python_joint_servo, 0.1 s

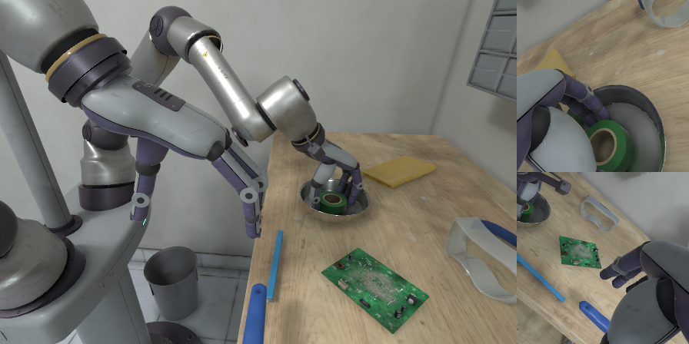R joints -17 -12 129 -43 39 37, 381 -278 188, 0 0 -100, 100 2 0, 106, tips 16 -12 136, 28 115 137, 5 116 138, -18 116 134. L joints -35 51 90 -69 49 101, 613 -29 32, 0 0 -100, -94 -34 0, 67, tips 16 -10 137, 26 -92 138, 5 -94 138, -15 -87 134. Camera 453 -533 372, 0 88 -47, 100 0 0
right.servo_j([-0.289, -0.218, 2.249, -0.746, 0.672, 0.644])
right.gripper.move(0.106)
right.move_thumb(0.016, -0.012, 0.136)
right.move_index(0.028, 0.115, 0.137)
right.move_middle(0.005, 0.116, 0.138)
right.move_ring(-0.018, 0.116, 0.134)
left.servo_j([-0.603, 0.886, 1.572, -1.202, 0.858, 1.758])
left.gripper.move(0.067)
left.move_thumb(0.016, -0.010, 0.137)
left.move_index(0.026, -0.092, 0.138)
left.move_middle(0.005, -0.094, 0.138)
left.move_ring(-0.015, -0.087, 0.134)

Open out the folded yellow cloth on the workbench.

left.gripper.move(0.075)
left.move_thumb(0.016, -0.005, 0.137)
left.move_index(0.027, -0.097, 0.138)
left.move_middle(0.005, -0.097, 0.138)
left.move_ring(-0.016, -0.097, 0.134)
